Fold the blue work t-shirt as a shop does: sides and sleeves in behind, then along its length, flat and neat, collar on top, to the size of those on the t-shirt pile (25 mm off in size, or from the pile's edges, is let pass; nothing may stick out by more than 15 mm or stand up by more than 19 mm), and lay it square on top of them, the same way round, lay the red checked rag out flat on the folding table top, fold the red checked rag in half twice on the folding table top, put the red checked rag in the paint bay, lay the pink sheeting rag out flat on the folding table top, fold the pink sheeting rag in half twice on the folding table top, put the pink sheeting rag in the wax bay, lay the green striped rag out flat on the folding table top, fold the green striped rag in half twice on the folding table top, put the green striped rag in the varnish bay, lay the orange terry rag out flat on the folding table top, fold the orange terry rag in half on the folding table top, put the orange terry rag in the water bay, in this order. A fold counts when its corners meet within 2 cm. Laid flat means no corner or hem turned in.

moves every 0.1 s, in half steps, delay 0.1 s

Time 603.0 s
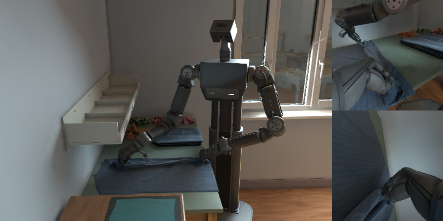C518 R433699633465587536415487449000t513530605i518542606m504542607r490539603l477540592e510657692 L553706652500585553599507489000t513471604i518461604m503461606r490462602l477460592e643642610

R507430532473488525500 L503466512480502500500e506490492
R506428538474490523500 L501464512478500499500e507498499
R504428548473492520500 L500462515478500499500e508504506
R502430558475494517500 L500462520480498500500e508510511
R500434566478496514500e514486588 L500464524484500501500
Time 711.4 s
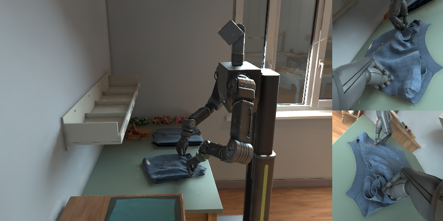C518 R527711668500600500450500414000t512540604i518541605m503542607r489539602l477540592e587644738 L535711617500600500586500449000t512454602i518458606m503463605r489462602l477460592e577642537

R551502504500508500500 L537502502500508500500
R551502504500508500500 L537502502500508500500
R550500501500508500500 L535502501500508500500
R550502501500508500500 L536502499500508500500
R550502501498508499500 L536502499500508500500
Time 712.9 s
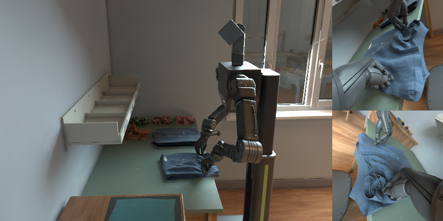C518 R555711669500600500437500423000t512540604i518541605m503542607r489539602l477540592e616639738 L555711617499600500577500436000t512454602i518458606m503463605r489462602l477460592e585639532

hold
hold
hold
hold
hold
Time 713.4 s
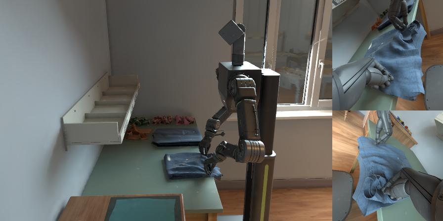C518 R559711669500600500435500424000t512540604i518541605m503542607r489539602l477540592e619638737 L558711616500600500576500434000t512454602i518458605m504463605r489462602l477460592e586639532

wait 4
R503498499 L501498498
R503494499 L503494499
R505490498 L503486499
R509488500 L504480500
R518492500 L513480500
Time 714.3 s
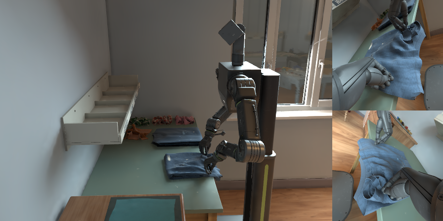C518 R559710669500600500435500424000t512540604i518541605m503542607r489539602l477540592e620637737 L558710616500600500576500435000t512454602i518458605m504464605r489462602l477460592e587638531

R526496501 L527484499
R533502500 L536490499
R538504500 L540492499
R538506500 L538494498
R538508498 L535494496
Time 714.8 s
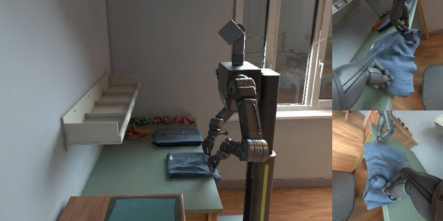C518 R566710669500600500435500424000t512540604i518541605m503542607r489539602l477540592e624634737 L564707616500600500576500435000t512454602i518458605m504464605r489462602l477460592e590637530

R538510498 L533494496t501509503i499500500m500495501r500496500l500496500
R540510499 L533494496
R539500501 L533488496t501508502
R537490502 L533484496i499503499
R529476505 L529478496t501505501i499505498
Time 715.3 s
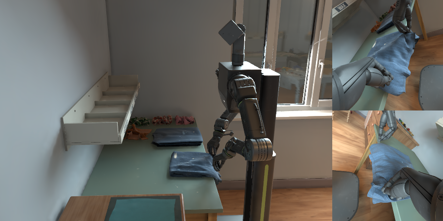C518 R574710669500600500435500424000t512540604i518541605m503542607r489539602l477540592e630630736 L571705615500600500576500435000t512457603i518454607m504462605r489458602l477456592e594635529

R522468504 L523476498t501500500i499507498m500498500
R518462504 L515474496t502493497i499511496m500500499e500490491
R513462501 L510474498t502489495i498513495m500501499
R507464503 L506476496t502495498i498510497m500500499
R504468502i497481490 L505480498t502496498i498508497
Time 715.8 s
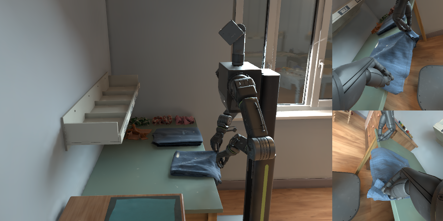C518 R577703669500600500435500424000t512540604i518541605m503542607r489539602l477540592e634625738 L575700614499600500576500435000t512455602i518457606m503461604r489458602l477456592e595633527

R503474504 L504486497t502500500i499506498m500499500
R501482503
R501490503 L501496498t502497499i499506498
L500498500
Lt501499500i498505498
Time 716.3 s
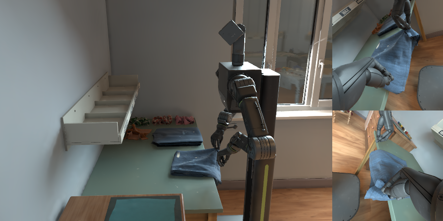C518 R578700670500600500435500424000t512540604i518540605m503542607r489539602l477540592e634623739 L575698614500600500576500435000t512456602i518457606m503461604r489458602l477456592e596632526

Lt501503501i499503499m500498501
hold
Lt502500500i499505498m500499500
Lt502497499i498506498
R498500499
R496500500 L498500499t502495498i499507497m501500500
Lt502495498m500501500
Lt502492496i499509496
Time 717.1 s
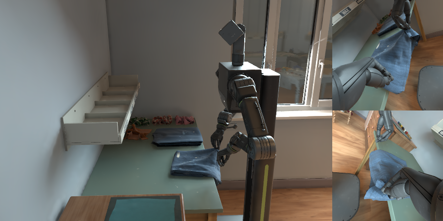C518 R577700670500600500435500424000t512540604i518540605m503542607r489539602l477540592e634623739 L575698614500600500576500435000t512456602i519458605m503461604r489458602l477456592e596632526

Lt503486493i498512495m500503499
R500500500 Lt503488494i498511495
Lt503489495i497510496
Lt500510503i496497501m500497501
Li497497501
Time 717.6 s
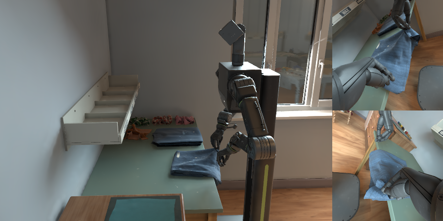C518 R577700670500600500435500424000t512540604i518540605m503542607r489539602l477540592e634623739 L575698614500600500576500435000t512454601i520459605m503461604r489458602l477456592e595632526

hold
Lt503484492i498513494m501504498
Lt505477486i497517491m501506496
Lt505479488i498517492
Lt504487493i500512495m501504498
Lt503489494
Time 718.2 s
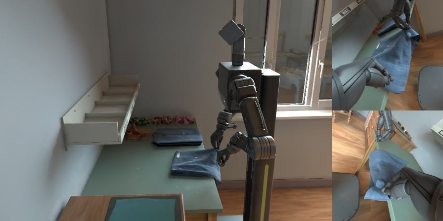C518 R577700670500600500435500424000t512540604i518540605m503542607r489539602l477540592e634623739 L575698614500600500576500435000t512453601i518459605m503460604r489458602l477456592e595632526

Lt503495497i499508496m500502499
Lt504490495i501511495m500503498
Lt504488494i500511495m501504498
Lt504483490i498514493m501505497
Lt503486492i497511495
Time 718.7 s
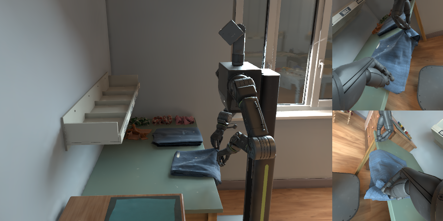C518 R577700670500600500435500424000t512540604i518540605m503542607r489539602l477540592e634623739 L575698614500600500576500435000t512453600i519460604m503460604r489458602l477456592e595632526

hold
Lt504489494i499511495m501504498
Lt504491495i500510495m501504498
hold
Lt504489494i499511495
Lt504486492i498512495m501505497
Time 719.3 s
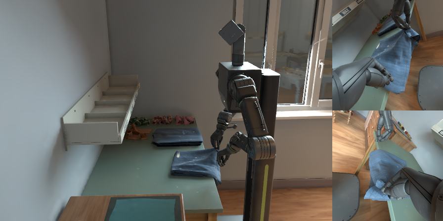C518 R577700670500600500435500424000t512540604i518540605m503542607r489539602l477540592e634623739 L575698614500600500576500435000t512452600i519461604m503460604r489458602l477456592e595632526

hold
Lt501508503i498499500m500499500
Lt501507503m500499501
Lt501505503i498501500
Lt504482489i497514493m501506497
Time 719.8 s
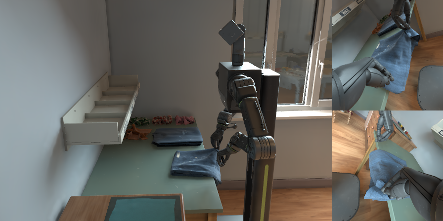C518 R577700670500600500435500424000t512540604i518540605m503542607r489539602l477540592e634623739 L575698614500600500576500435000t512452600i518460605m503460604r489458602l477456592e595632526

Lt504487493i498511495m501505497
Lt503495497i499508497m501503498
Lt503495497i498507497
hold
Lt501506502i499501499m500499500
Lt504489494i499511495m500504498
Lt505483490i498515493m501506497
Lt506479486i498517491m501507496
Lt505486492i499512494m501505497
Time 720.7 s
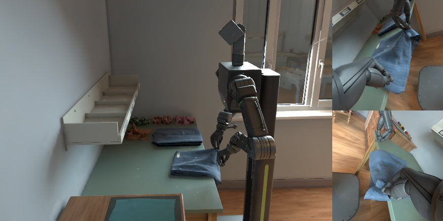C518 R577700670500600500435500424000t512540604i518540605m503542607r489539602l477540592e634623739 L575698614500600500576500435000t512452600i518461605m504460604r489458602l477456592e595632526

Lt502500500i499504498m500501499
Lt503488493i498509495m500505497
Lt504485490i497512494m500506497
Lt504482488i498513493
Lt505485491i498511494
